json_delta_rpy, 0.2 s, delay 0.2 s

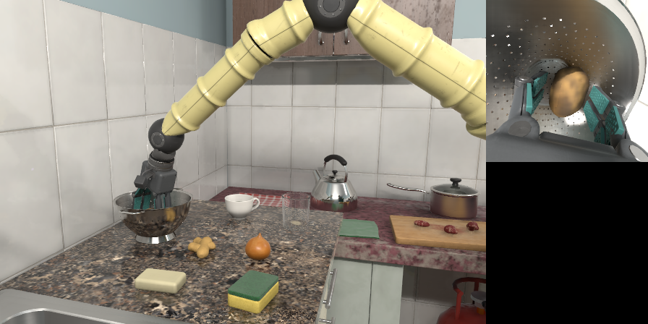R 721 -827 58, 13 -32 -94, 35 -87 35, 76. Camera 974 207 388, -45 -88 -18, -89 46 0

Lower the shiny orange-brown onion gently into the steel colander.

{"arm": {"position": {"x": -6.9, "y": 11.2, "z": 34.8}, "rotation": {"roll": 0.4, "pitch": 0.0, "yaw": -1.0}}}
